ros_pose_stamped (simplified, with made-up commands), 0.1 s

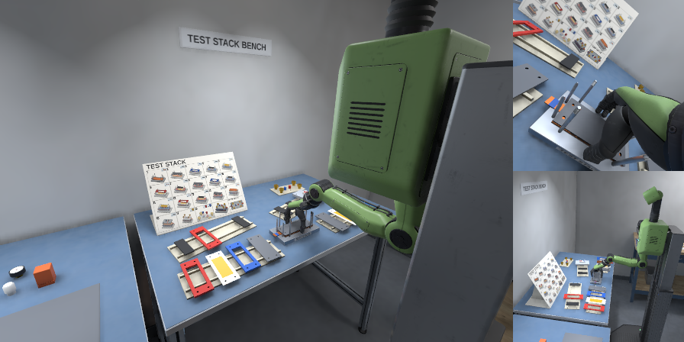R 432 -180 37, 2 -1 -100, 100 -5 2, 69, tips 15 4 124, 24 88 126, 6 88 126, -10 42 61. Base. Camera -155 441 559, 77 -55 -32, -58 -81 1
pose: {position: {x: 0.4323, y: -0.1798, z: 0.0370}, orientation: {x: 0.726, y: 0.687, z: 0.003, w: 0.010}}
gripper: {position: 0.0686}
thumb: {thumb_x: 0.0153, thumb_y: 0.0045, thumb_z: 0.1242}
index: {index_x: 0.0239, index_y: 0.0880, index_z: 0.1255}
middle: {middle_x: 0.0063, middle_y: 0.0882, middle_z: 0.1256}
ring: {ring_x: -0.0102, ring_y: 0.0416, ring_z: 0.0615}
base: {forward: 0.0000, left: 0.0000, turn_left: 0.000}

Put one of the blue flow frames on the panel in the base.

pose: {position: {x: 0.4323, y: -0.1800, z: 0.0409}, orientation: {x: 0.727, y: 0.687, z: 0.002, w: 0.011}}
gripper: {position: 0.0691}
thumb: {thumb_x: 0.0155, thumb_y: 0.0040, thumb_z: 0.1242}
index: {index_x: 0.0238, index_y: 0.0882, index_z: 0.1255}
middle: {middle_x: 0.0062, middle_y: 0.0888, middle_z: 0.1256}
ring: {ring_x: -0.0102, ring_y: 0.0410, ring_z: 0.0652}
